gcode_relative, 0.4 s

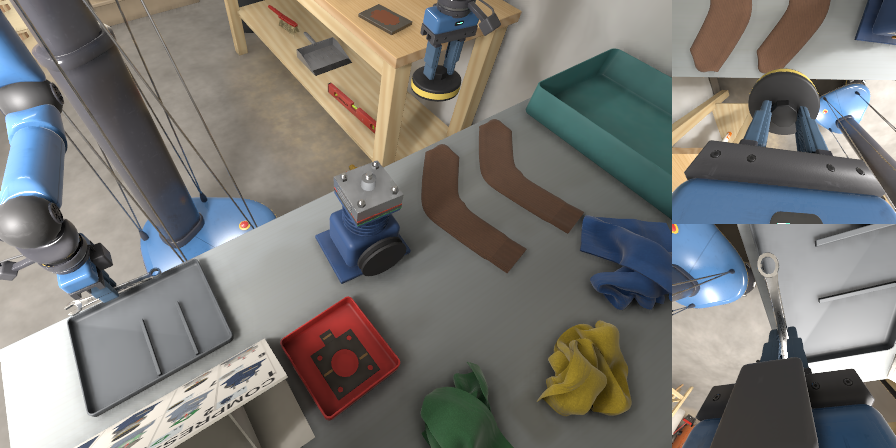R 343 -392 920, 1 0 -100, 87 -50 1, 13. L 686 297 1109, 0 0 -100, -60 -80 0, 36. Base. Camera 872 -439 1589, -29 49 -82, 86 51 0

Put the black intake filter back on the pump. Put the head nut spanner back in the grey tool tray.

T1 G91 G1 X0.0 Y0.0 Z0.0 A0.0 B0.0 C0.0 S0.0
T2 G91 G1 X0.5 Y0.1 Z-0.3 A0.0 B0.0 C0.0 S0.0
M100 (base) 32.2 10.6 0.0
